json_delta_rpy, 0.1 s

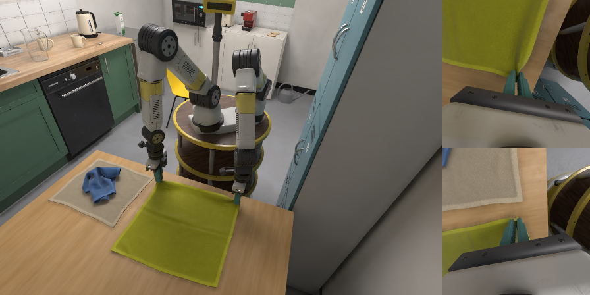R 243 -452 41, 0 0 -100, -74 67 0, 8. L 502 -165 42, 0 0 -100, -74 67 0, 8. Camera 1045 -583 873, -68 39 -62, 44 90 8

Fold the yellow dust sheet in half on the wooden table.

{"right": {"position": {"x": 4.0, "y": -3.9, "z": 23.9}}, "left": {"position": {"x": 4.2, "y": -3.7, "z": 23.9}, "grip": 0.06}}
